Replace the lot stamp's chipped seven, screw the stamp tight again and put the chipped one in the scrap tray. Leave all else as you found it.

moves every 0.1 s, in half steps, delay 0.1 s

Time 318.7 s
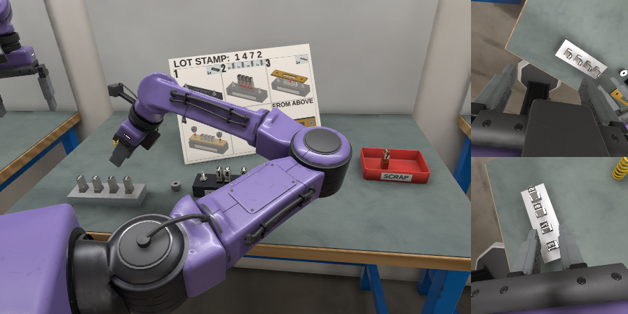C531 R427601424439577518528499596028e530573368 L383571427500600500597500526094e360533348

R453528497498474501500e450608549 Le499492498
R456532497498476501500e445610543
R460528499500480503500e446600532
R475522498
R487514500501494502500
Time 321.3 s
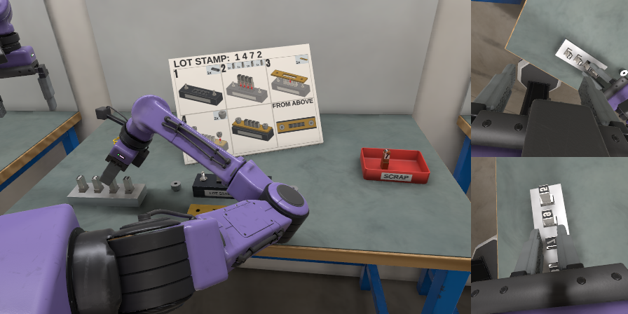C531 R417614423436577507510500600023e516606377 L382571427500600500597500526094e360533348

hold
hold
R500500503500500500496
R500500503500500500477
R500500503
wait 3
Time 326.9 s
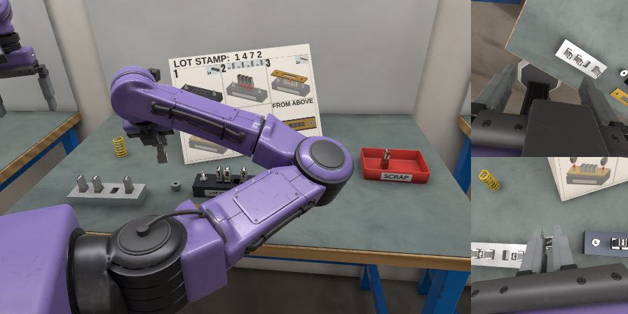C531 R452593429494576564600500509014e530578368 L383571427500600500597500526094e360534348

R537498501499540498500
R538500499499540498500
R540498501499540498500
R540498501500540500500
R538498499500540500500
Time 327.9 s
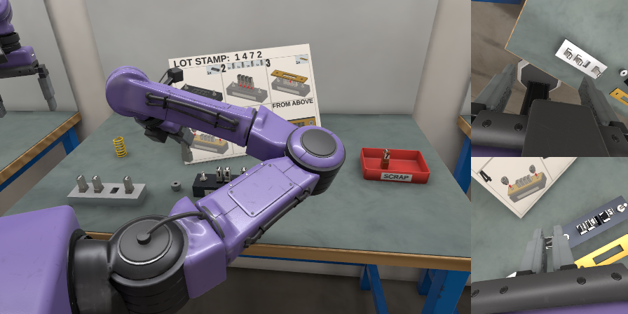C531 R469593429531576557588500452014e528575371 L383571427500600500597500526094e360534348

R540500498500540500500
R540498498500540500500e499466496
R539500497500540500500
R540500495500540500500e498456491
R539500494500540500500
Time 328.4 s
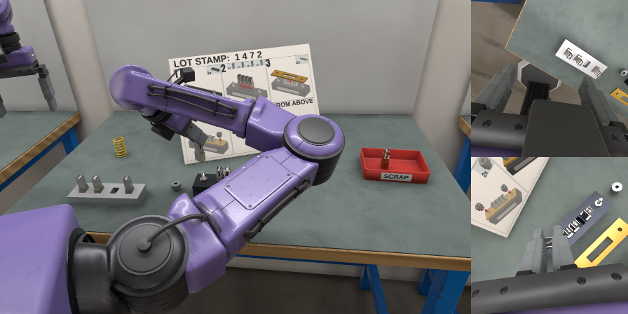C531 R477593428545577546571500430014e527569371 L383571427500600500597500526094e360534348

R539500494500540500500e495456488
R537500495500540500500
R537500495499540498500e493452488
R537498495499540498500
R536498494500540500500e488450489
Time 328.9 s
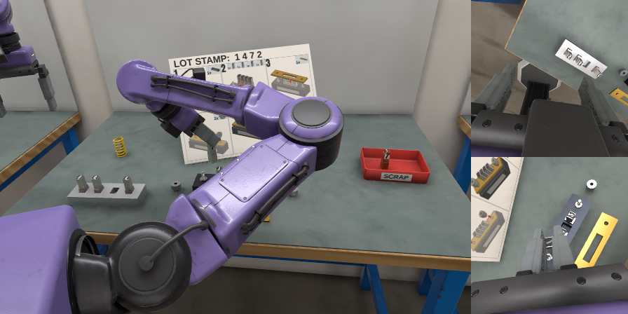C531 R485593427556577531549500413014e526561369 L383571427500600500597500526094e360534348

R533498493500540500500
R532500495500540500500e484448490
R529500494500540500500
R527500496502540499500e475448492
R526502494502540499500
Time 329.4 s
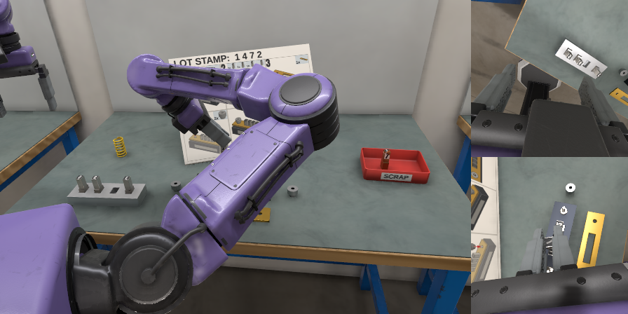C531 R491594426563577514522500403014e524551367 L383571427500600500597500526094e360533348

R526504494500544500500
R525508492500546500500
R522514492500542500500
R515518493500534500500
R509514495
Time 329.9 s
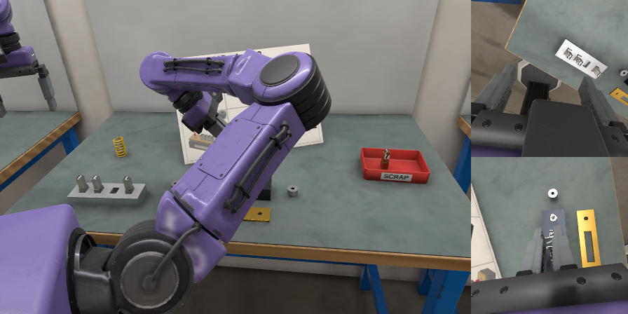C531 R497595425564577495493500400014e519544366 L383571427500600500597500526094e360534348

R503508497500510500500
hold
hold
hold
R500504500
R500510500
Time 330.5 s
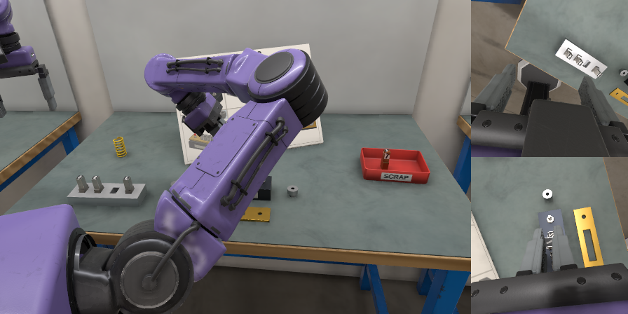C531 R497597424564577491486500401014e517543367 L383571427500600500597500526094e360534348

R500518500
R500524500
R500526500
R499526498
R499526498
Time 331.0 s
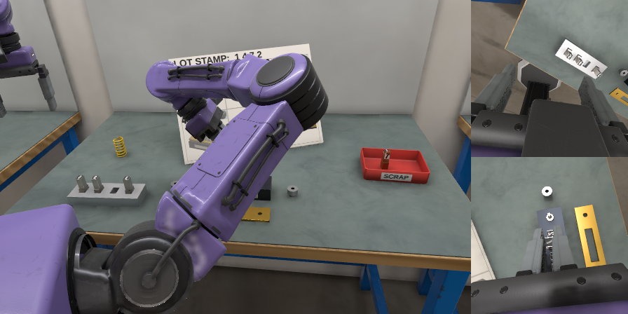C531 R497601424564576491486500401014e518545368 L383571427500600500597500526094e360534348

R500526500
R500522500
R500518500
R500512500
hold
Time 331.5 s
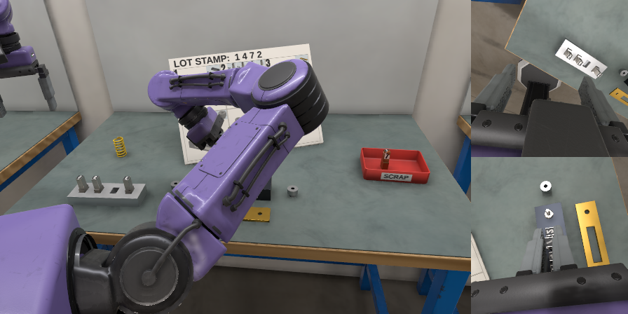C531 R497606424564577491486500401014e519547369 L383571427500600500597500526094e360534348

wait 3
R500500500
R500502500
R498504501
R498506501
R497508500
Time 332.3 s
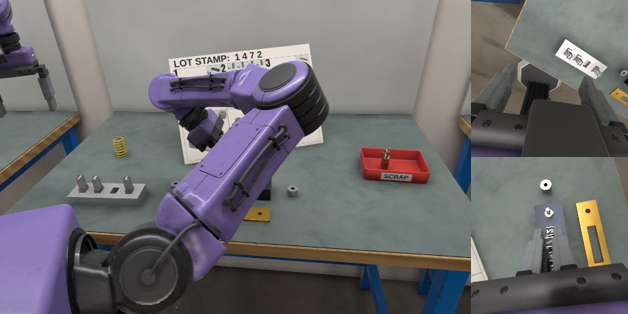C531 R497607425564577491486500401014e519548370 L383571427500600500597500526094e360534348

R499510498
R499510498
R500512500
R499512498
R500512500
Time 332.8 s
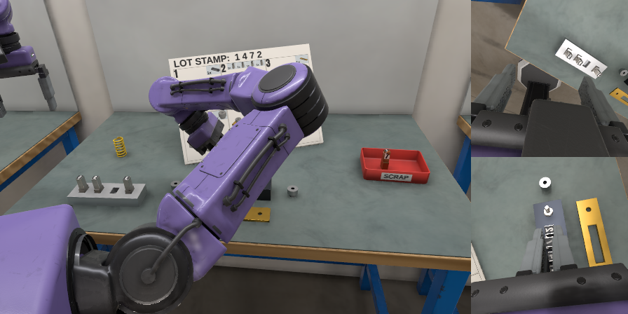C531 R497609425564576491486500401014e519548370 L383571427500600500597500526094e360534348

R500510500
R500510500
R499508498
R499508498
R499506498
